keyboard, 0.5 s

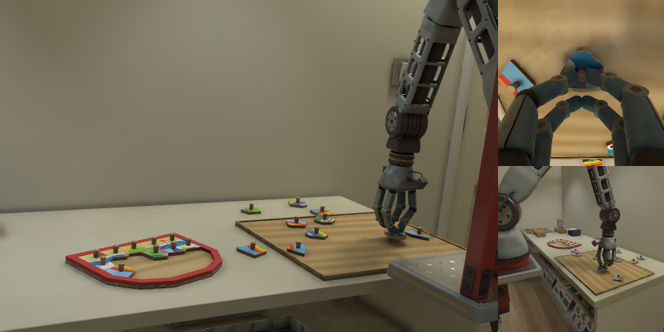R 389 430 1554, 0 100 0, -87 0 -49, 6, tips 18 -10 146, 18 13 146, -18 6 146, -18 -5 146. Camera 478, 2 20 98, 100 -9 0

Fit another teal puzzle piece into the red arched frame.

> a86 r14 s47 e21 x6
